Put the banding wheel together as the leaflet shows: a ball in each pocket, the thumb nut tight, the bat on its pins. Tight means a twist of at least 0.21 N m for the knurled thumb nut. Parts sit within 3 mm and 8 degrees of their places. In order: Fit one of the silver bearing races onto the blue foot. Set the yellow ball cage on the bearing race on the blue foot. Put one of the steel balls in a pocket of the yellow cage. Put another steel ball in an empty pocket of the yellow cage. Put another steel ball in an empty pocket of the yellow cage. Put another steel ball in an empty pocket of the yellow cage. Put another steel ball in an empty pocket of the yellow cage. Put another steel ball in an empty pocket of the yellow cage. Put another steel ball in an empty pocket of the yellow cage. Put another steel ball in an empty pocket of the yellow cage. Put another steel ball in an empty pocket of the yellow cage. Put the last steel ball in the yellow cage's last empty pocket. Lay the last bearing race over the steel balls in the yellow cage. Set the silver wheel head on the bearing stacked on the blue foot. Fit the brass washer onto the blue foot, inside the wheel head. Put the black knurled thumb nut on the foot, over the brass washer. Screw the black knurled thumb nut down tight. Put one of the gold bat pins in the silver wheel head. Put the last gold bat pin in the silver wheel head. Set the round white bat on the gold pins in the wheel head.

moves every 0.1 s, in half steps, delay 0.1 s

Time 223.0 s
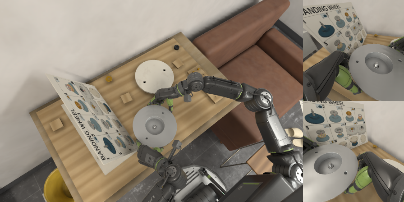C566 R527704323482587454405496531067t512490623i515601625m506543574r490540566l479539560e633673325 L515705282509586550597504476065t512510622i516401625m506457575r490460567l479461560e491673190

Lm501500500
Lm500500501
Rm500501500 Lm499500500
hold
Li504507502
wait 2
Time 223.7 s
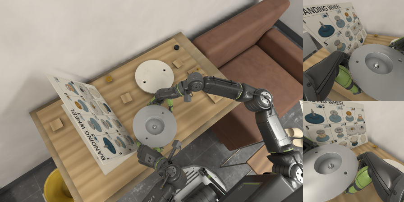C566 R527704323482587454405496531068t513490623i515601625m507544574r490540566l479539560e633673325 L515705282509586550597504476065t512510622i516401625m506457574r490460567l479461560e491673190

Li504508502
Rm500500501
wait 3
Rm501500501 Lm500500501
hold
L508498508
R497500480m500500501 L508500506
R499502490 L505500497
R505500505 L501500481
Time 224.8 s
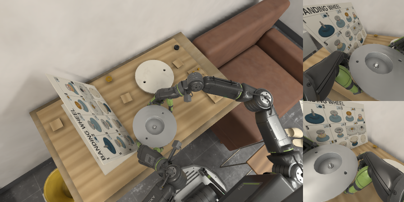C566 R527704323482587454405496531067t514490623i517601625m507544575r490540566l479539560e633674325 L515705281509586551597504476065t515510622i517402626m506457575r490460567l479461560e490673189

R508486514m499500500 L499488473m500500499
R511468518i503493501m499500499 L497468474t501500501
R508450516t498498500i497507498e492476492 L497450480t498503501i497491498
R504440509t497496500i499510498e489468488 L499440490t497503501i496487497
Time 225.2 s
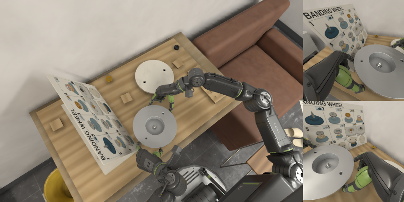C566 R528699327483587454405497530062t518491623i520594627m506544574r490540566l479539560e632671324 L514699277510586550597503475063t518510623i519406627m506457574r490460567l479461560e491672184

R505446503i496511497 L496448499500506506500i496488497
R504460501t499500500i497504498 L487462507498518515500
R500472506505502497500t500516501i497488500 L475466515496530524500
R494474518514508492500i499488500 L468460519495540530500e501500473
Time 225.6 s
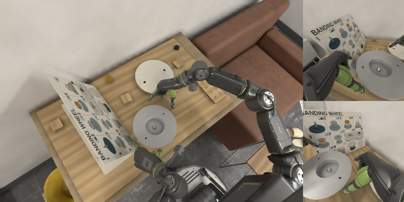C566 R528690328483588455405497530063t515493624i516599626m506544574r490540566l479539560e630667322 L510690278507588547592513462070t515512623i515396624m506457574r490460567l479461560e491670182

R491480527526514487500i499491499 L465458517496544532500
R489492530533516483500t500506500i500496500 L465456517496544534500
R490500532537520482500t500501500i500499500 L465458517496544534500
R491502535539520482500t499500500 L465458517496546534500
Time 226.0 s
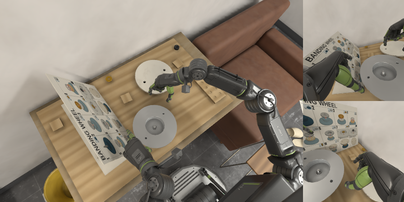C566 R526688335490597478409500541046t516505624i515589625m506544574r490540566l479539560e624659316 L502681282501590543568531434070t515512623i515396624m506457574r490460567l479461560e492670177

R492502531535518483500 L466456519496546534500
R492502525528516487500 L466458519496544534500
R496500516518510491500 L471462516496540532500
R501498506 L476468512496532526500
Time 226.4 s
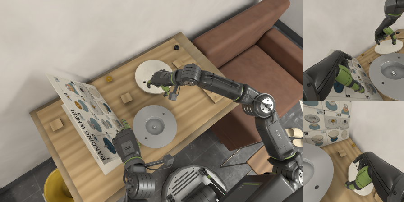C566 R524689342500600499414500551047t515504624i515589625m506544574r490540566l479539560e617655311 L493672286492591541534541415070t515512623i515396624m506457574r490460567l479461560e491671178

L486478508498520517500
R504498501 L497490503500510508500
hold
hold
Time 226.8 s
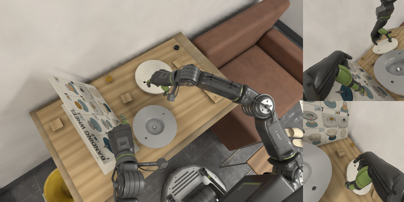C566 R524689342500600500414500551047t515504624i515589625m506544574r490540566l479539560e617655311 L491670287490591541522542412070t515512623i515396624m506457574r490460567l479461560e491670179

hold
hold
L504498501
R506498500 L507498502
hold
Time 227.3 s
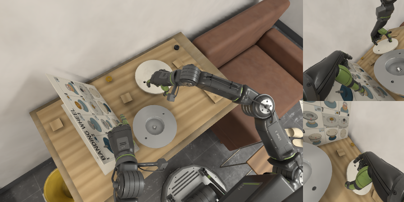C566 R524689342500600500414500551047t515504624i515589625m506544574r490540566l479539560e618655311 L491670288489591541522542412070t515512623i515396624m506457574r490460567l479461560e491670179

hold
R504498499
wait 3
R506498500 L506498500 B500500501
R511498501 L509498502 B501500502
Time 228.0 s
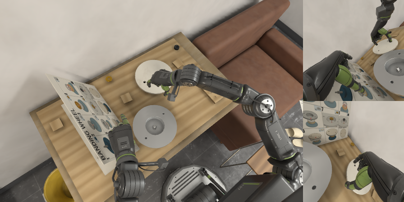C566 R524689342500600500414500551047t515504624i515589625m506544574r490540566l479539560e618655311 L492670288489591541522542412070t515512623i515396624m506457574r490460567l479461560e491670179

R515496502500502500500 L512496505500502500500e502490501 B502500504
R517498504500504500500e515488502 L514498507e501492504 B503500506
R522498505500504500500 L517498508500504500500e500498506 B504500508
R526496504500504500500 L519498510 B505500510
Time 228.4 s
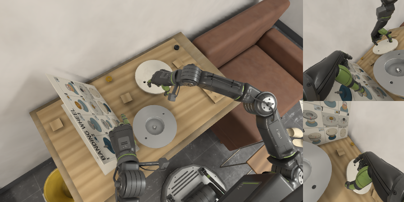C566 R525689342500600500414500551047t515504624i515589625m506544574r490540566l479539560e619653313 L492670288490591541522542412070t515512623i515396624m506457574r490460567l479461560e491669179

R530498505500504500500 L521496511500504500500 B506501511
R534498506500504500500 L526496512500506500500 B507501513
R539498506500506500500 L526498512500506500500 B507500514
R543496507500506500500 L528498513500506500500 B508500516
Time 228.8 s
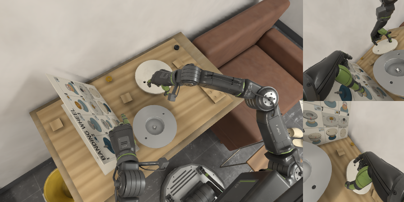C566 R524689342500600500414500551047t515504624i515589625m506544574r490540566l479539560e621651319 L492670288490591541522542412070t515512623i515396624m506457574r490460567l479461560e491668178

R548496508500506500500 L533496516500508502500 B509501517
R548498508500508500500 L534498518500508500500 B509501518
R548498508500508500500 L534500518500508500500 B509500519
R552498509500508500500e548486508 L538498519500508500500 B510500520
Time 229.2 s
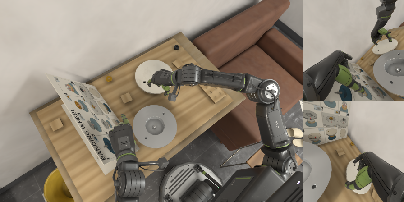C566 R525689342500600500414500551047t515504624i515589625m506544574r490540566l479539560e622649325 L492670288490591541522542412070t515512623i515396624m506457574r490460567l479461560e490668178

R557496512500508500500 L540496521500508500500 B511501521
R559498512500508500500 L540496521500508500500 B511501522
R558498510500510500500 L540498521500510500500e501488518 B511501523
R560498509500510498500 L543498522500510500500 B512501523
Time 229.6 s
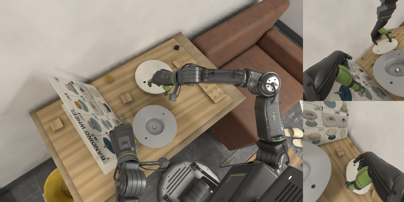C566 R525689342499600500414499551047t515504624i515589625m506544574r490540566l479539560e623647332 L492670288490591541522542412070t515512623i515396624m506457574r490460567l479461560e489666177

R561498511500510498500 L543498522500510500500 B512501523
R561498511500510500500 L543498522500510500500 B512501524
R561498511500510500500 L543498522500510500500 B512500524
R561496511500508500500e553498505 L543498522500510500500 B512500524
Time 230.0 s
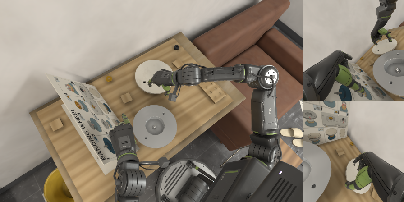C566 R525689343500600500415500552047t515504624i515589625m506544574r490540566l479539560e623646339 L492670288490591541522542412070t515512623i515396624m506457574r490460567l479461560e488664177

R563498511500508500500e553498505 L543498522500510500500 B512501524
R560498509500510498500e551502505 L542496520502510500500 B512501523
R558498510500510498500 L540496519502508500500 B512501522
R556498510500510500500 L540500521500508500500 B511501522
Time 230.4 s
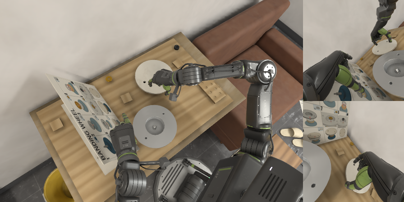C566 R526689343500600500414500552047t515504624i515589625m506544574r490540566l479539560e622647345 L493670288490591541522542412070t515512623i515396624m506457574r490460567l479461560e487663177

R556498510500508500500 L540498521500510500500e501488520 B511501522
R554496509500508500500 L537498517500510500500 B511501522
R551498507500508498500 L535496516500508502500 B510500521
R547498506500508498500 L533498516500508500500 B509500519
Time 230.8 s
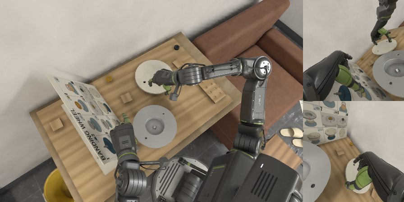C566 R526689343500600500414500552047t515504624i515589625m506544574r490540566l479539560e621650351 L493670288490591541522542412070t515512623i515396624m506457574r490460567l479461560e486661176

R548498508500508500500 L533498516500508500500 B509501518
R545498507500508500500 L531498515500506500500 B509501517
R538498505500506498500 L526498512500506500500 B508500516
R534496506500504500500e529508501 L525498510500506500500 B507500514
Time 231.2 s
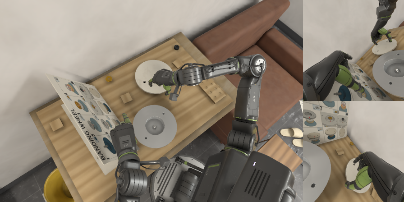C566 R526689343500600500414500552047t515504624i515589625m506544574r490540566l479539560e619653355 L493670289490591541522542412070t515512623i515396624m506457574r490460567l479461560e486660176

R532498504500504500500 L523498510500506500500 B506501513
R530498503502506500500 L521498509 B506501511
R525498502 L516498506502504500500 B505500510
R519496501500502500500 L514498505 B504500508
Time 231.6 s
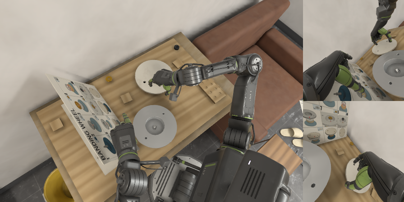C566 R526689343500600500414500552047t515504624i515589625m506544574r490540566l479539560e617655358 L493670289490591541522542412070t515512623i515396624m506457574r490460567l479461560e485659176

R517498502500502500500 L511498503500502500500 B503500506
R515498500500502500500 L511498501 B502500504
R508496498 B502500503
R503496497
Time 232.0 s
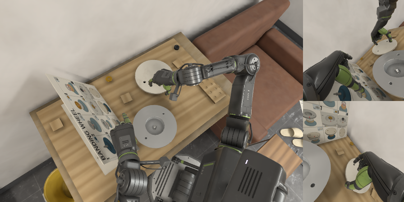C566 R526689343500600500414500551047t515504624i515589625m506544574r490540566l479539560e617657359 L493670289490591541522542412070t515512623i515396624m506457574r490460567l479461560e485659176

L501498498
L501498498
hold
hold
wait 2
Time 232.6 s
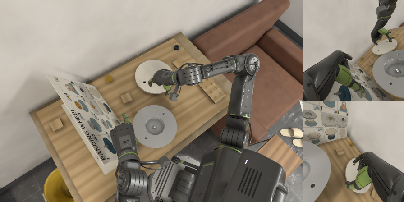C566 R526689343500600500414500551047t515504624i515589625m506544574r490540566l479539560e617657359 L493670289490591541522542412070t515512623i515396624m506457574r490460567l479461560e485659176

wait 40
R489502505t500505500i500495500
R472510513i500494500
R447520528500502500500t501505500i500494500
R426528540t501504500
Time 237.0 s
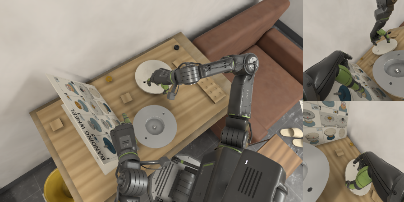C566 R521691345500600500414500552040t515508624i515584625m506544574r490540566l479539560e612656359 L493670289490591541522542412070t515512623i515396624m506457574r490460567l479461560e485659176

R408536551500504502500t500508500i500491500m500500499r500500499l500500499e433490497
R400540555t500502500i500499500m501500500r500499500l500501500e424492493
R399540555503504503500t500509499i500491499m500500499r500500499l500500499e415500491
R399540555t500498500i500503500m500500501r500500501l500500501e410508488
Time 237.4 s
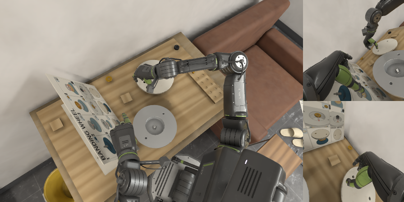C566 R501700357500600500416500554032t515514624i515578625m506544574r490540566l479539559e595655358 L493670289490591541522542412070t515512623i515396624m506457574r490460567l479461560e485659176

R399540555e405516485
R399538557501504504500e402524480
R404536554i500502500e402530474
R416532544503504503500
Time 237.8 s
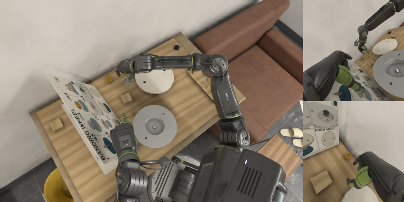C566 R479709370499600500417499556034t515513624i515580625m506544575r490540567l479539560e574660353 L493670289490591541522542412070t515512623i515396624m506457574r490460567l479461560e485659176

R442522531
R466512519
R486502508
R496498501
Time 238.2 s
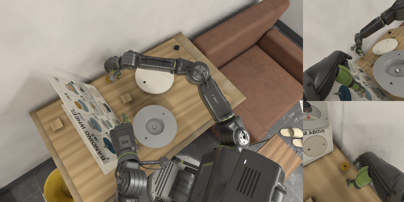C566 R467714377498600501418498557035t515512624i515581625m506544575r490540567l479539560e564665349 L493670289490591541522542412070t515512623i515396624m506457574r490460567l479461560e485659176

hold
hold
R501498498
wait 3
R501496496
R499494496
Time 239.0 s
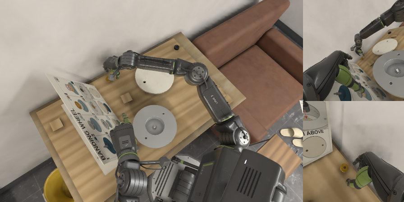C566 R467714377498600502418497557035t515512624i515581625m506544575r490540567l479539560e564665349 L493670288490591541522542412070t515512623i515396624m506457574r490460567l479461560e485659176

hold
R501498498
hold
hold
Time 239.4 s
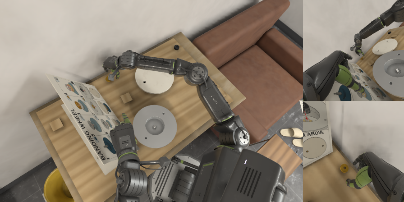C566 R466714377498600502418497557035t515512624i515581625m506544575r490540567l479539560e563665349 L493670288490591541522542412070t515512623i515396624m506457574r490460567l479461560e485659176

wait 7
R501498498t500503500i500497500m500500499r500500499l500500499
R499502496t500508500i500492500m500500498r500500498l500500498
R497506495t500503500i500497500m500500499r500500499l500500499
R494506493t500499500i500502500m500500501
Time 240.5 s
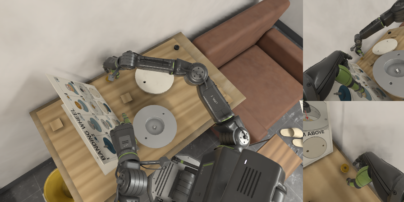C566 R466715376498600502418497557027t515518624i515576625m506544573r490540565l479539559e563665349 L493670288490591541522542412070t515512623i515396624m506457574r490460567l479461560e485659176

R494504493m500500501r500500501l500500501
R497506495i500502500
R497506495
R497506495
